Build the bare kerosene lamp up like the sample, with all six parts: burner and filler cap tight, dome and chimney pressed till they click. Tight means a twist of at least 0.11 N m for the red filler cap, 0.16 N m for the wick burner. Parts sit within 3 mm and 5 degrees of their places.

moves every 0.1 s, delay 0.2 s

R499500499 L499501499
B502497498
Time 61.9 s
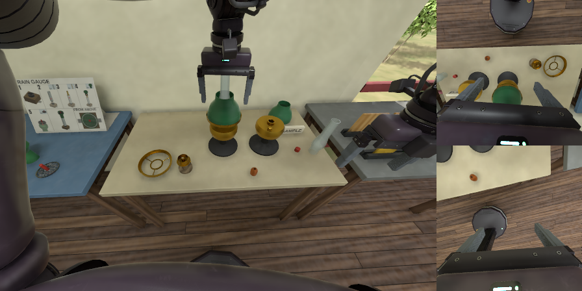C548 R587574300500600500600500493110e611504229 L504559346500600500400500507110e456497286 E504548

B506489492
B511478483
B516468475
B521459469
B524452464
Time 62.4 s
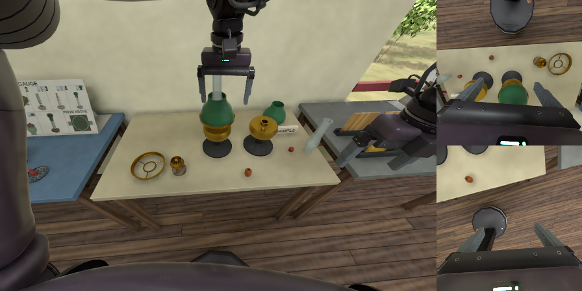C548 R587574300500600500600500493110e611504230 L504559346500600500400500507110e455497285 E504548

B526448460
B527446458
B526446459
L499500498 B525449462
B523454465
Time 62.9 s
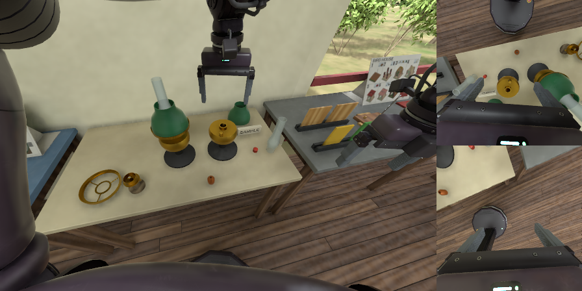C548 R587574300500600500600500493110e608504229 L504559346500600500400500507110e452497284 E504548

B519461470
B515470477
B510480484
B505491492
hold
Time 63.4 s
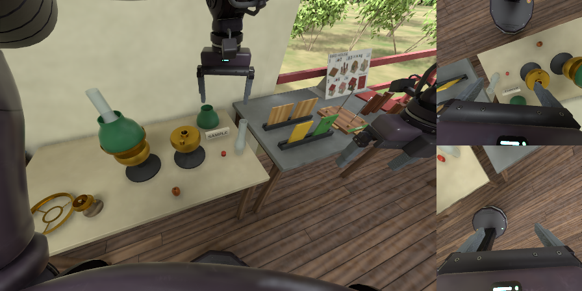C548 R586574299499600500600500493110e609504229 L503559345499600500400499507110e454497285 E504548

hold
hold
hold
hold
hold
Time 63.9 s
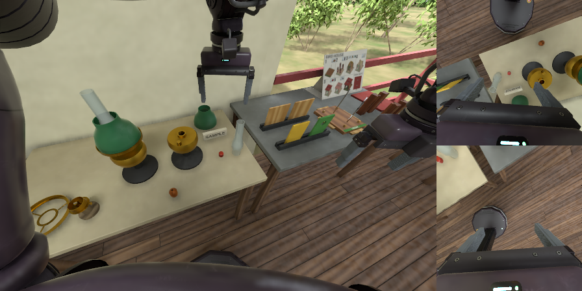C548 R587574300500600500600500493110e612504229 L504559346500600500400500507110e457497286 E504548

hold
E501500
E514500
E542500
E576500
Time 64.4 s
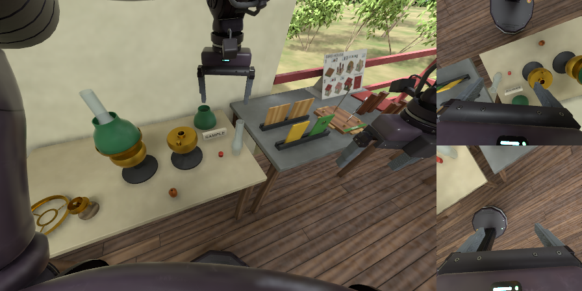C548 R587574299500600500600500492110e611504229 L504559346500600500400500508110e457497286 E504548

E603500
E616500
E609500
E585500
hold
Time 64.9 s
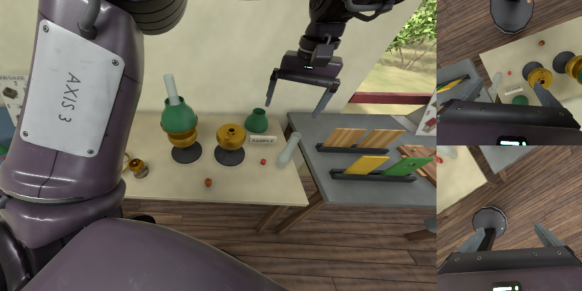C548 R608574253500600500586500449110e599504179 L555559331500600500414500551110e486497299 E531548

hold
hold
hold
hold
hold
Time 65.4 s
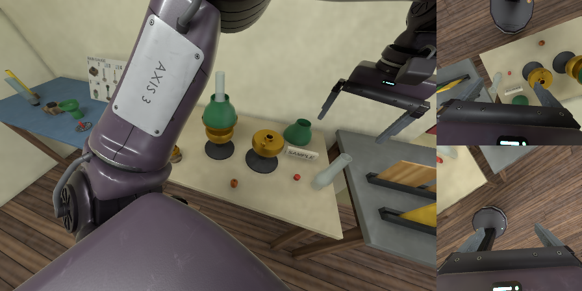C548 R610574228500600500572500431110e584504158 L576559316500600500428500569110e502497301 E544548

hold
L499513503500502500460e497501506
L500527506500503500460e495503513
L502539507500503500460e498510520
L505548506500503499500e503517524
L506553504500504499500
L506553503500504499460
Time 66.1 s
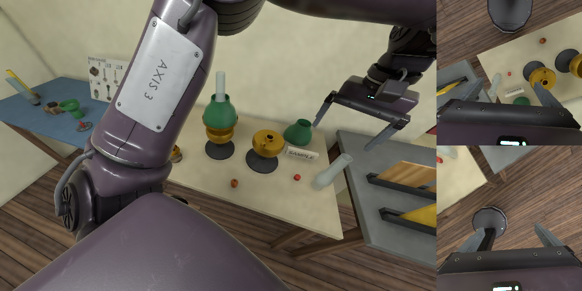C548 R611574228500600500572500431110e584504158 L577569318499600500430499572110e501499306 E544548

L506553503500504500468
L505554503500503500500e513531519
L505555503500503499500e513534519
L505555504500504499500e512537517
L503554507500504499500e512537514
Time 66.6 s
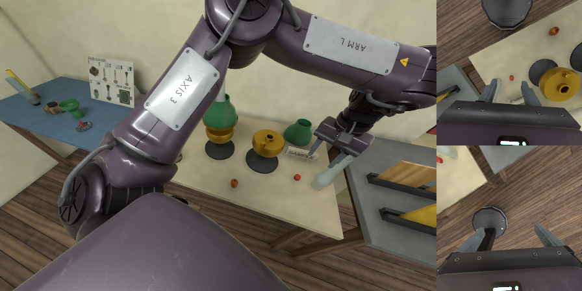C548 R610574228500600500572500431110e584504158 L581599320499600500436500577052e507513317 E544548

L500552511500504500500e509537513
L497549516501503500500e505535512
L494545518501503499500e501529511
L493535516500504499500e499525510
L494525512500504499500e499522508
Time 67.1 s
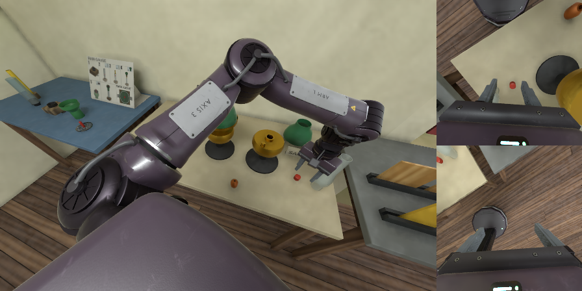C548 R610574228500600500572500431110e584504158 L582628325499600500441500581052e512533325 E544548

L497519506
L498513502
L499507500
hold
hold
